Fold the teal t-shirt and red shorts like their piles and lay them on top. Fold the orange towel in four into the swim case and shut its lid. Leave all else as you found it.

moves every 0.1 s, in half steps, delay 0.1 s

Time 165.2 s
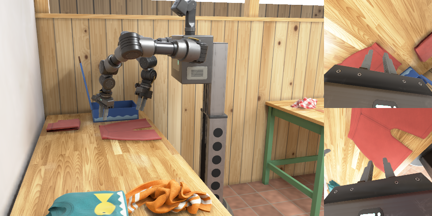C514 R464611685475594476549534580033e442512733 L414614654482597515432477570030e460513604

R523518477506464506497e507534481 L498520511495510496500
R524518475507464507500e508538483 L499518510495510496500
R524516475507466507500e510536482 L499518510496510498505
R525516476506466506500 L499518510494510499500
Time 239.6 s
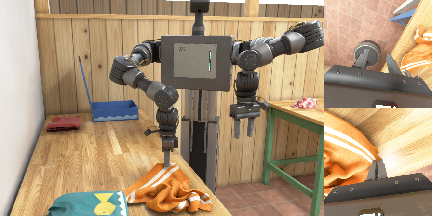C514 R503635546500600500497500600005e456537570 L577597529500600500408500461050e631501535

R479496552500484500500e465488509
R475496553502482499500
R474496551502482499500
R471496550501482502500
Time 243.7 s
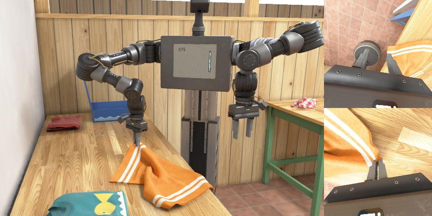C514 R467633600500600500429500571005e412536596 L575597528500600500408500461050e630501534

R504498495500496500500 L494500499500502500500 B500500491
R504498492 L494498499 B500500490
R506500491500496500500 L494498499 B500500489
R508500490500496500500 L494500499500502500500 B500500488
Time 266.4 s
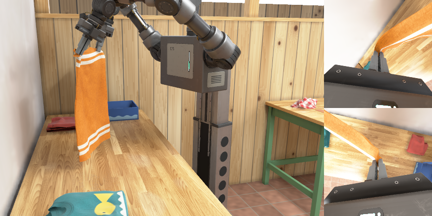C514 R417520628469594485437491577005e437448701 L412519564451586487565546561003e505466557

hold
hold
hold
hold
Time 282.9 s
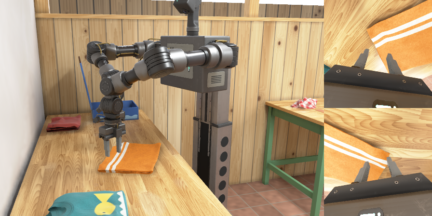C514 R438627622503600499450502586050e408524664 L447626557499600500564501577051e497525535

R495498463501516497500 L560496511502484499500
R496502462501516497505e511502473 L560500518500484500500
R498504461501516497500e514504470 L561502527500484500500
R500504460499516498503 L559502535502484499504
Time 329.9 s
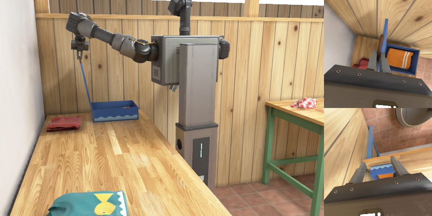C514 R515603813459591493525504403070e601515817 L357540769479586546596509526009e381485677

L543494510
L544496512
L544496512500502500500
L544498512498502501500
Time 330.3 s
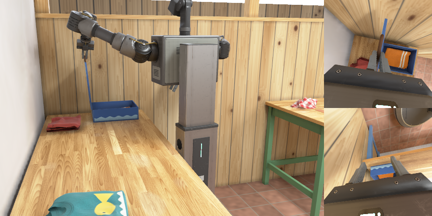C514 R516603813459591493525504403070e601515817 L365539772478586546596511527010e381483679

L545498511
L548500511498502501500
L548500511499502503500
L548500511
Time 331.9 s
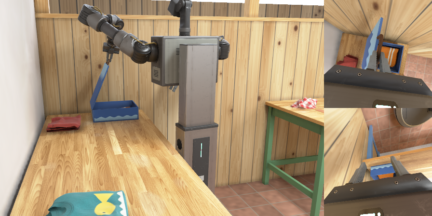C514 R515603813459591493525504403070e601515816 L405546782472585544595518526010e393473702

L553520511
L553522511498502501500
L550524510497502502500
L549526509
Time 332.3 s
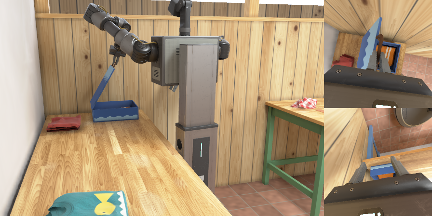C514 R515603813459591493525504403070e601515816 L416552786470585544594520526010e400471714

L550528508498502501500
L548530507498502501500
L546532508498502501500
L544534509498502501500
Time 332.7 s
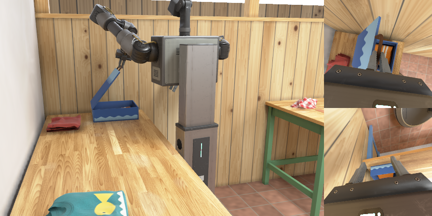C514 R515603813459591493525504403070e601515816 L425558788468584544594522526010e407472725

L543536507497502502500
L543536507e545512550
L540538507499500503500
L539538505499502503500
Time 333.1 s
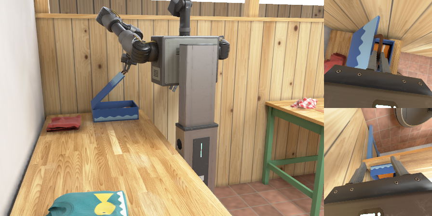C514 R515603813459591493525504403070e601515816 L433566790467584543594524526010e415475735

L538540506498502501500
L535540506498500501500
L535542506498500501500
L532542505498500501500
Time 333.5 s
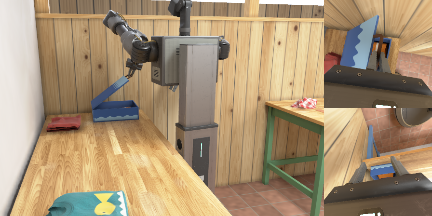C514 R515603813459591493525504403070e601515816 L441575792465583543593526525010e423481744

L529544505497502502500
L529544505
L527544504498500501500
L526544502498500501500e533530529
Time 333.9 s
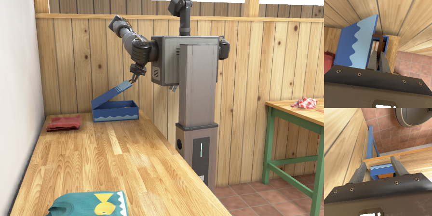C514 R515603813459591493525504403070e601515816 L446585794463583542593528525010e429488752

L524544503
L522544505498502501500
L522546505499502503500
L519544504
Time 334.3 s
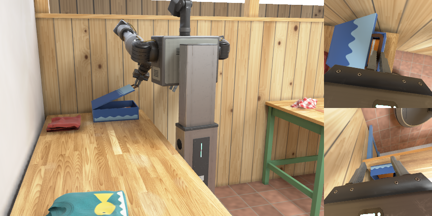C514 R515603813459591493525504403070e601515816 L450593795462583542592529525010e434493756

L517544503498500501500
L515542505498500501500
L514544503498502501500
L514542503498502501500
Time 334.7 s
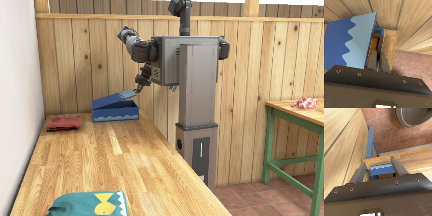C514 R515603813459591493525504403070e601515816 L454604795460582541592532525010e440504761

L511542502
L511542502498500501500
L510542501
L508542502498502501500e521536510
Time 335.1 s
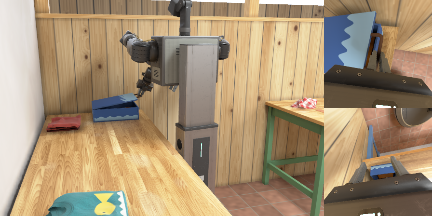C514 R515603813459591493525504403070e601515816 L455613796459582541591533525010e444512763

L507538500499502503500
L506522501
hold
hold
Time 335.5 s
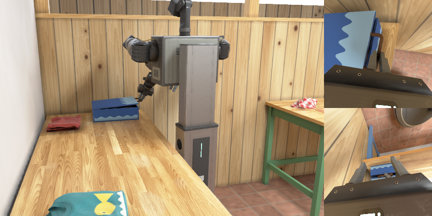C514 R515603813459591493525504403070e601515816 L456619796458581541590535525010e447517765

hold
hold
L503504501
L504510499
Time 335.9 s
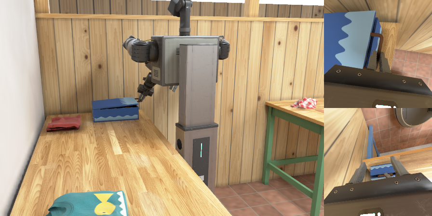C514 R515603813459591493525504403070e601515816 L456620796458581541591535525009e447517765

L506514501
L506514501
L506512501
L506512501
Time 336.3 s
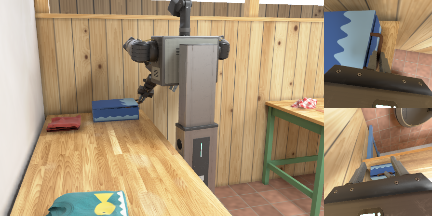C514 R515603813459591493525504403070e601515816 L456623796458581541590535525010e447520765

L506512501
L506514501
L506514501
L504516499
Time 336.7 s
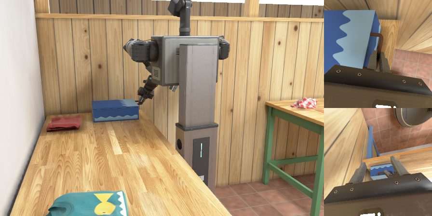C514 R515603813459591493525504403070e601515817 L456624796457581541590535525010e447521765

hold
hold
L502510499
L501506497498500497514
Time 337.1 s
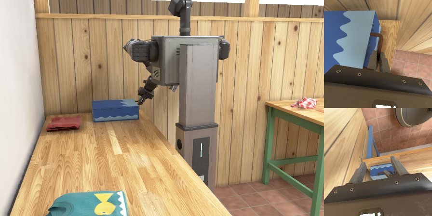C514 R515603813459591493525504403070e601516816 L456624796457580542590535525009e448522765

L501504497498500497504
L501504497496500498517
hold
hold
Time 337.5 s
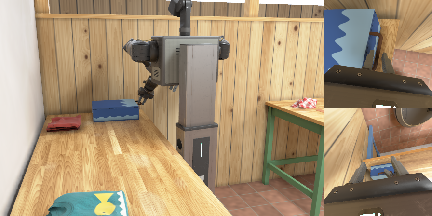C514 R516603813459591493525504403070e601515816 L457625796458581541591535525022e447522765

hold
hold
hold
L502498499
L507490496499500496500
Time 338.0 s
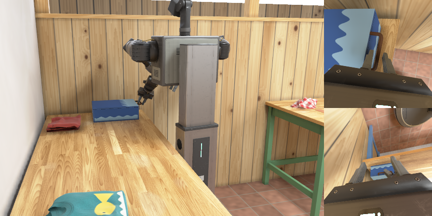C514 R516603813459591493525504403070e601515816 L457625796458581540591534524026e447522765

L512482490497500492500
L515472486496498491500
L517464482497498488500
L515458478497500488500
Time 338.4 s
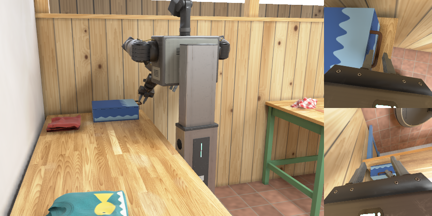C514 R515603813459591493525504403070e601515817 L459620794462584539592530525026e444516764

L511454476495500489512
L510450475495498489500e477450487
L507448471495498489523e477446484
L509450466495498489500
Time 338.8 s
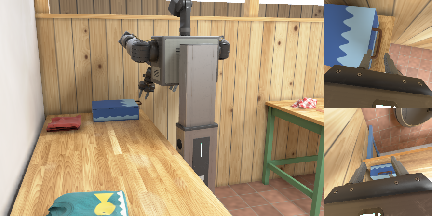C514 R515603813459591493525504403070e601515817 L462610789470588536594522524045e438506761

L507452460494498487512
L505454456494498487500
L498458453495498489511
L494462451495500489500
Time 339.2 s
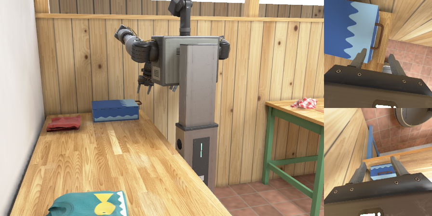C514 R516603813459591493525504403070e601515816 L463600780477592533596515525070e432497756

L494464451494500487505
L491468451494498487500
L490474452495498489500
L488478456495498489500
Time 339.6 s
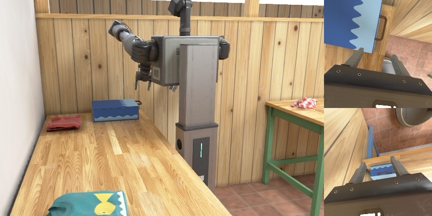C514 R516603813459591493525504403070e601515816 L461593770485594529596508525080e422491749

L490482459493498490500
L491484465493498490500
L491490472496500491500e469490470
L493494483
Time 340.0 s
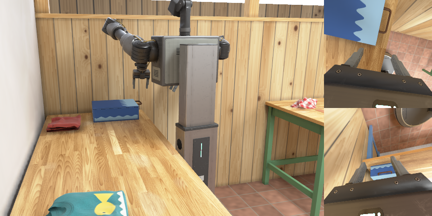C514 R515603813459591493525504403070e601515816 L459590763491596526597502526080e416489744

L498498494499500498500
hold
L501500502
hold
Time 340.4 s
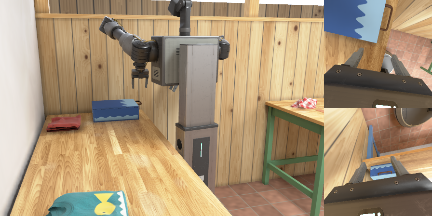C514 R515603813459591493525504403070e601515816 L459589760493597525597500526080e413488742

hold
hold
hold
hold
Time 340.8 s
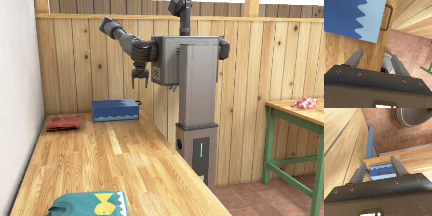C514 R515603813459591493525504403070e601515817 L458589760493597525597500526080e413488742

hold
hold
hold
hold
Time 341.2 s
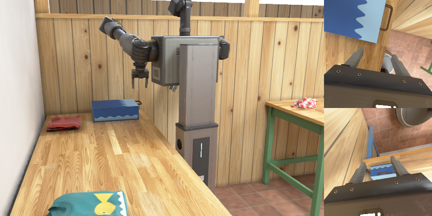C514 R516603813459591493525504403070e601515816 L459589760493597525597500526080e413488742

hold
hold
hold
hold
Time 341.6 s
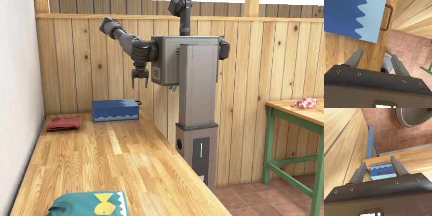C514 R515603813459591493525504403070e601515816 L458589760493597525597500526080e413488742

done
